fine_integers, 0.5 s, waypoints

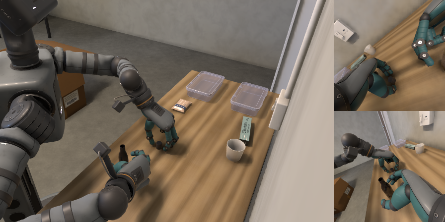R 273 -224 802, -25 80 -55, 96 29 0, 53, tips 15 12 124, 24 81 126, 6 81 125, -10 40 66, -21 39 60. L 397 -142 768, 0 0 -100, -77 64 0, 35, tips 15 -22 124, 24 -71 126, 6 -72 125, -10 -40 66, -21 -39 60. Camera 214 -754 1346, 26 78 -58, 96 -28 4
27254,-22409,80176,-13330,-18013,-7228,5326,1529,1244,12430,2361,8070,12566,646,8071,12544,-1008,4035,6611,-2145,3922,5973,39727,-14154,76820,-13279,28431,-29,3490,1494,-2161,12446,2381,-7109,12564,597,-7194,12518,-1024,-4036,6608,-2126,-3860,5954

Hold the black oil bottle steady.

27229,-22412,80122,-13336,-18011,-7212,5044,1533,1391,12434,2359,7949,12467,645,7956,12544,-1005,4014,6668,-2146,3924,6024,39718,-14136,76854,-13288,28431,-35,2342,1497,-2698,12447,2381,-6508,12564,597,-6682,12532,-1045,-3994,6595,-2060,-3848,5996
